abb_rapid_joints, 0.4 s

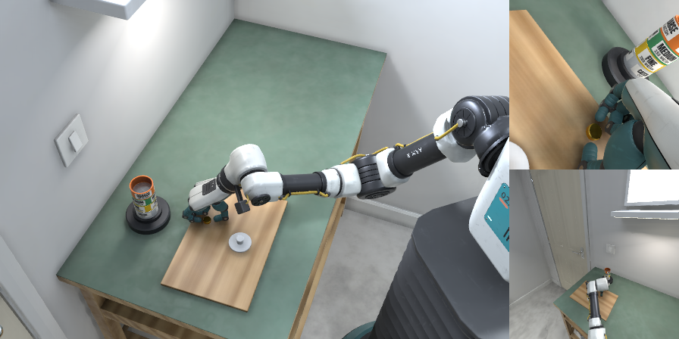R joints 16 25 94 15 -74 16, 522 -400 7, 0 0 -100, 97 -26 0, 17, tips 16 23 106, 17 67 107, 6 44 73, -10 40 66, -21 39 59. Torso joints 387. Base. Camera 661 352 1103, -21 -61 -76, -95 32 1
MoveAbsJ [16.3,25.1,94.4,15.2,-73.8,16.5], vmax, fine, tool0;
g_MoveTo 17.1;
Set_thumb [16.3,23.0,106.4];
Set_index [17.4,66.6,107.0];
Set_middle [6.1,43.5,72.9];
Set_ring [-9.9,40.1,65.6];
Set_little [-20.9,39.3,58.8];
Set_torso [387.5];
Set_base [0.0,0.0,0.0];

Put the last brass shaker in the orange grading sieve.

MoveAbsJ [16.4,25.1,94.1,15.3,-73.6,16.4], vmax, fine, tool0;
g_MoveTo 4.3;
Set_thumb [17.4,35.8,106.5];
Set_index [17.9,57.3,107.8];
Set_middle [6.1,43.6,74.1];
Set_ring [-10.0,40.2,66.7];
Set_little [-21.5,39.4,59.1];
